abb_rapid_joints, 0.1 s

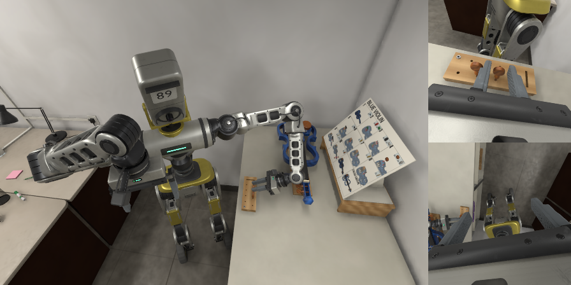R joints 130 19 -87 74 -55 114 -116, 397 -73 495, 0 0 -100, 0 -100 0, 110. L joints 56 95 -107 105 142 -74 -138, 148 319 66, -36 -80 -47, -91 41 0, 31. Torso joints 485. Base. Camera 732 42 931, -74 13 -66, 25 96 -9
T_ROB_R: MoveAbsJ [130.1,18.6,-86.6,73.9,-55.4,114.1,-115.8], vmax, fine, tool0;
T_ROB_R: g_MoveTo 110.0;
T_ROB_L: MoveAbsJ [56.1,94.7,-107.3,105.2,141.5,-73.6,-138.0], vmax, fine, tool0;
T_ROB_L: g_MoveTo 30.9;
Set_torso [484.9];
Set_base [0.0,0.0,0.0];

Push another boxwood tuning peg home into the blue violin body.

T_ROB_L: MoveAbsJ [55.9,94.0,-107.4,104.6,141.4,-73.6,-138.4], vmax, fine, tool0;
T_ROB_L: g_MoveTo 0.0;
